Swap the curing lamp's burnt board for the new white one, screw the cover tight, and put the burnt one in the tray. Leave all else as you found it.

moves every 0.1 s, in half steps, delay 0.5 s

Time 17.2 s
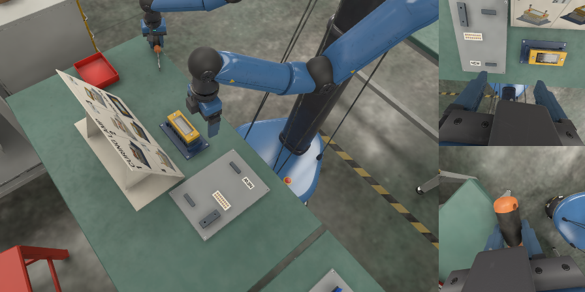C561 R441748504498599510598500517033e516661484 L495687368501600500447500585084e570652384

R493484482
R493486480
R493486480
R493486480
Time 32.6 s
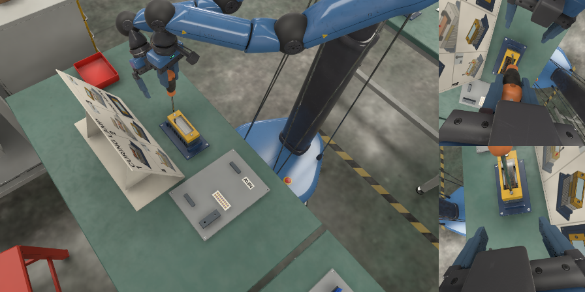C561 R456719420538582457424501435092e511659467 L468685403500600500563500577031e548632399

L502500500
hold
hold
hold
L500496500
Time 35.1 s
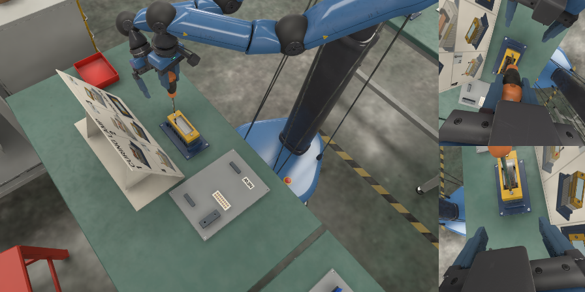C561 R456719420538582457424501435092e511659467 L469686403500600500563500577031e549633399

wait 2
L500500500
L500502500
L500502500
L502502500
L502502500
L500504500
hold
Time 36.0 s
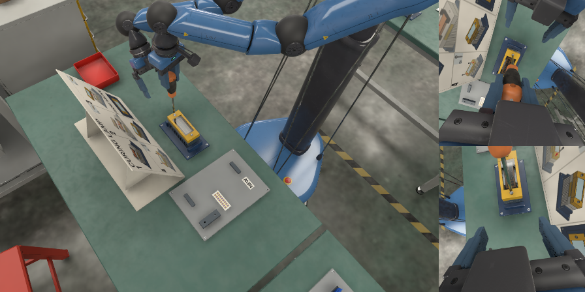C561 R456719420538582457424501435092e511659467 L469687403499600500563500577031e549634399

L500502500
L502502500
L502502500
L500502500
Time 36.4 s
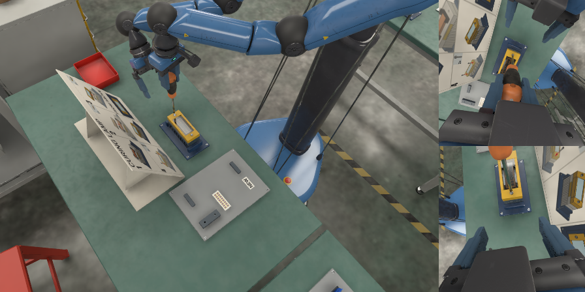C561 R456719420538582457424501435092e511659467 L469688403499600500563500577031e549634399

L500504500
hold
L500502500
L500502500
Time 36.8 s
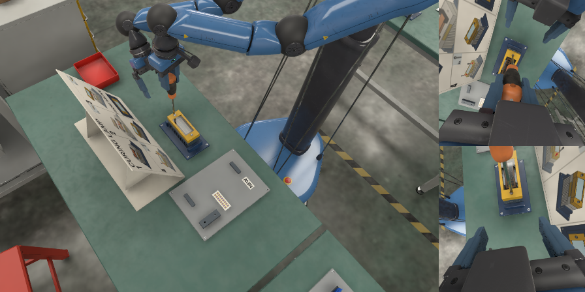C561 R456719420538582457424501435092e511659467 L469688403499600500563500577031e549634399

hold
hold
hold
L500504500
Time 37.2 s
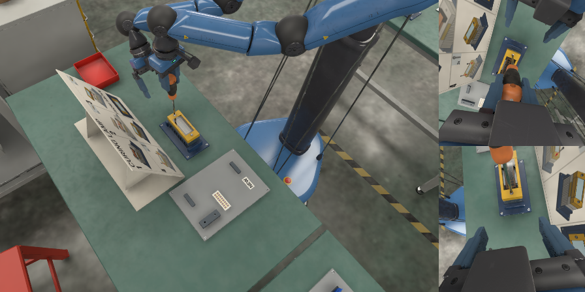C561 R456719420538582457424500435092e511659467 L469689402500600500563500577031e549634399

L500500500500500500500
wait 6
L500502500
hold
L500504500
hold
hold
L502504498
hold
L500502500
hold
L500504500
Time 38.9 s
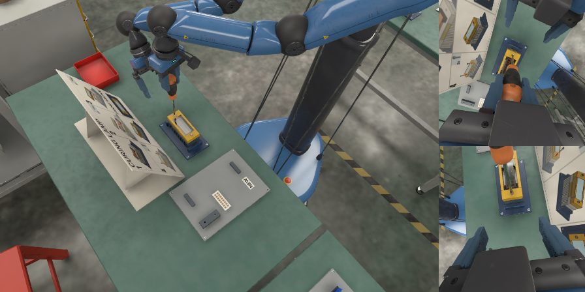C561 R456719420538582457424500435092e511659467 L469689402500600500563500577031e549633399

L500504500
hold
hold
L498502502
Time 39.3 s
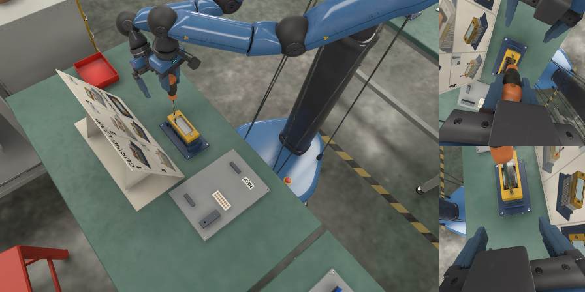C561 R456719420538582457424500435092e511659467 L469689402500600500563500577031e549634399

hold
L500504500
hold
hold
hold
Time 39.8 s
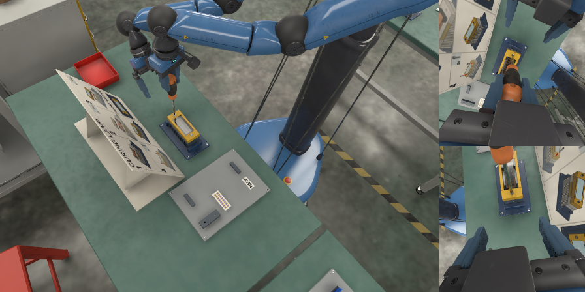C561 R456719420538582457424500435092e511659467 L469689403500600500563500577031e548633399

L500502498
hold
L500504498
hold
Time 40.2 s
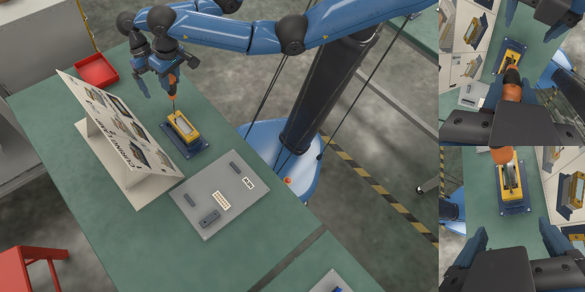C561 R456719420538582457424500435092e511659467 L469689403500600500563500577031e548633399

L500504500
L500502500
hold
L500504500
hold
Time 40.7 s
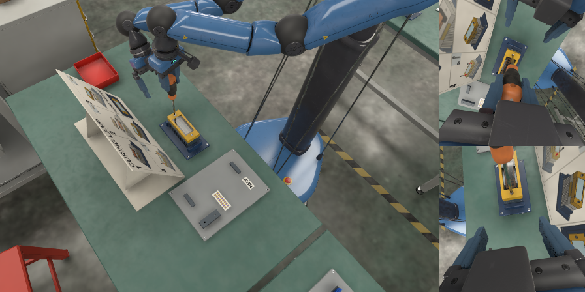C561 R456719420538582457424500435092e511659467 L469689402500600500563500577031e548633399

L502504502
hold
hold
L500502500
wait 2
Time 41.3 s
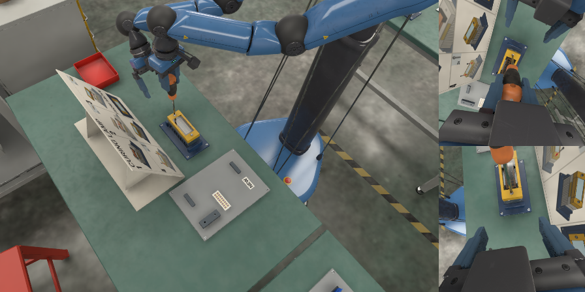C561 R456719420538582457424500435092e511659467 L469689403500600500563500577031e549634399

L500504500
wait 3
L500502500
hold
hold
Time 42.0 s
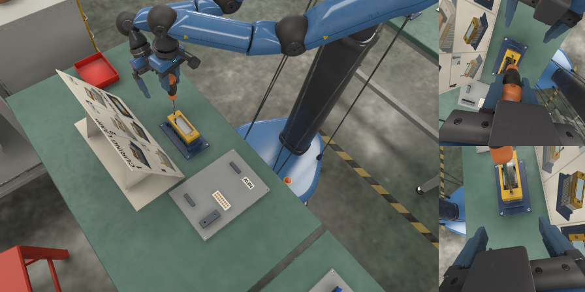C561 R456719420538582457424500435092e511659467 L469689403500600500563500577031e549633399

L500498500
L500496498
L502494502498500502500
L504494504
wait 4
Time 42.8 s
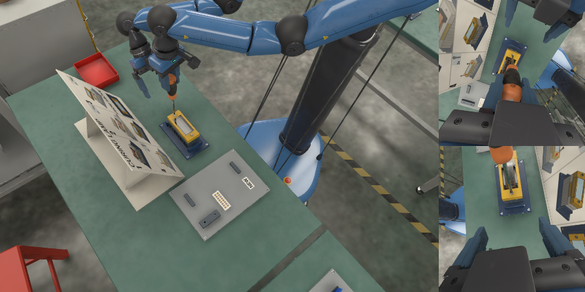C561 R456719420538582457424501435092e511659467 L469689402500600500563501577031e549634399

hold
L500498500
hold
hold
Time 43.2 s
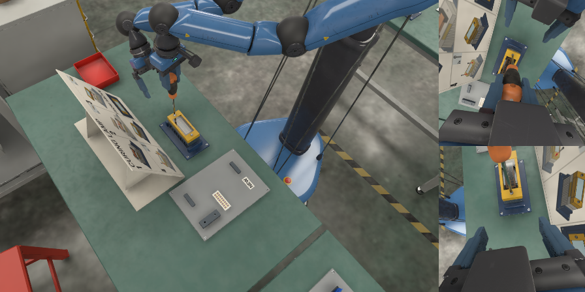C561 R456719420538582457424501435092e511659467 L469688403499600499563502577031e550635399

hold
hold
hold
hold
L498498500
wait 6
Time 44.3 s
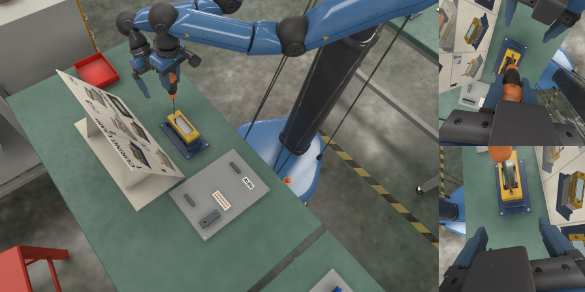C561 R456719420538582457424501435092e511659467 L469688403499600499563501577031e549634399

hold
L500500500
L500502500
L500504500
L500506500
L500506500
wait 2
L500504498
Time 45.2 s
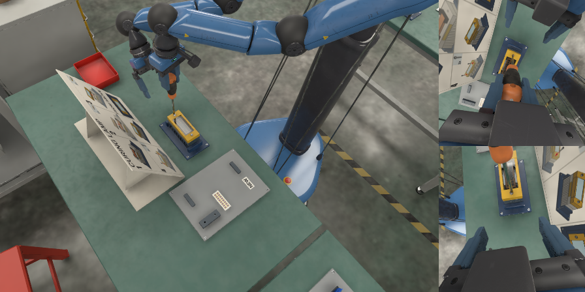C561 R456719420538582457424501435092e511659467 L469689403499600499563501577031e549634399

L500500500500500500500
hold
hold
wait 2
L502498500
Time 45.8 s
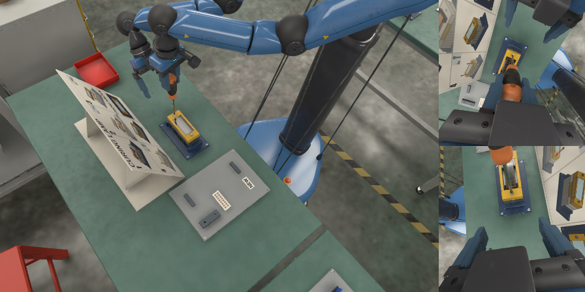C561 R456719420538582457424500435092e511659467 L469689403500600499563501577031e549634399

hold
hold
hold
hold
L500500500
